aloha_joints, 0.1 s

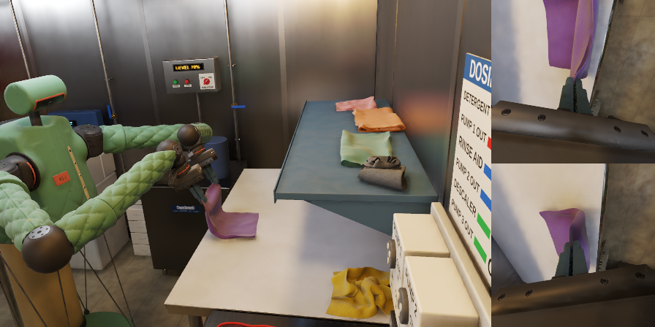R joints 85 36 -77 118 -112 88 -24, 733 -24 1048, 42 15 -90, -87 -20 -44, 2. L joints 78 47 -68 125 65 -93 -21, 716 143 1046, 46 -8 -89, -89 4 -46, 2. Torso joints 626. Base. Camera 1286 -1214 1646, -29 89 -34, 96 28 -8
[1.359, 0.825, -1.192, 2.176, 1.131, -1.618, -0.373, 0.02, 1.490, 0.637, -1.346, 2.065, -1.958, 1.530, -0.416, 0.02, 0.626, 0.000, 0.000, 0.000]

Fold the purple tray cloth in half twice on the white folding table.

[1.359, 0.810, -1.189, 2.115, 1.177, -1.599, -0.386, 0.02, 1.484, 0.628, -1.336, 1.993, -1.889, 1.524, -0.477, 0.03, 0.627, 0.000, 0.000, 0.000]
